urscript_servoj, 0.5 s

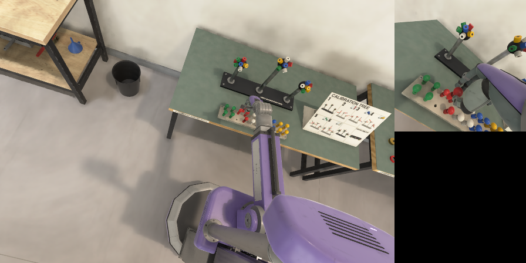R joints -14 87 11 -8 -51 13, 636 145 903, 0 0 -100, 100 7 0, 17, tips 15 33 121, 24 65 123, 6 64 122, -8 28 65, -17 31 56. Torso joints 629. Base. Camera -55 449 1960, 38 -7 -92, 31 -93 20
servoj([-0.2504, 1.5201, 0.011, -0.1410, -0.8881, 0.2297])
rq_move(209)
set_thumb([0.015, 0.033, 0.121])
set_index([0.024, 0.065, 0.123])
set_middle([0.006, 0.064, 0.122])
set_ring([-0.008, 0.028, 0.065])
set_little([-0.017, 0.031, 0.056])
set_torso([0.629])
set_base([0.000, 0.000, 0.0000])

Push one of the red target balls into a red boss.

servoj([-0.2687, 1.6600, 0.082, -0.1139, -1.0216, 0.1873])
rq_move(250)
set_thumb([0.018, 0.063, 0.107])
set_index([0.021, 0.049, 0.118])
set_middle([0.005, 0.049, 0.116])
set_ring([-0.008, 0.029, 0.064])
set_little([-0.017, 0.031, 0.057])
